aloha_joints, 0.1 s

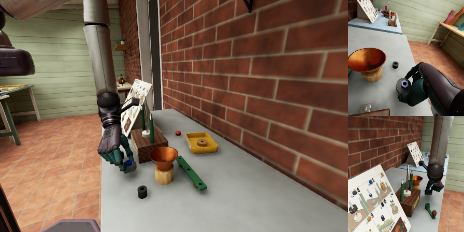R joints 43 78 1 101 70 -43 32, 295 -375 46, 25 -28 -93, -75 -66 0, 27, tips 15 17 125, 14 73 125, 7 45 63, -10 41 57, -22 42 51. Torso joints 916. Base. Camera 98 -793 348, 67 68 -31, 71 -71 -2
[0.747, 1.366, 0.017, 1.764, 1.228, -0.747, 0.566, 0.28, 0.015, 0.017, 0.125, 0.014, 0.073, 0.125, 0.007, 0.045, 0.063, -0.010, 0.041, 0.057, -0.022, 0.042, 0.051, 0.916, 0.000, 0.000, 0.000]

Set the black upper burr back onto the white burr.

[0.725, 1.292, 0.016, 1.839, 1.174, -0.744, 0.564, 0.12, 0.016, 0.036, 0.121, 0.017, 0.056, 0.121, 0.007, 0.044, 0.064, -0.010, 0.043, 0.056, -0.021, 0.042, 0.051, 0.917, 0.000, 0.000, 0.000]
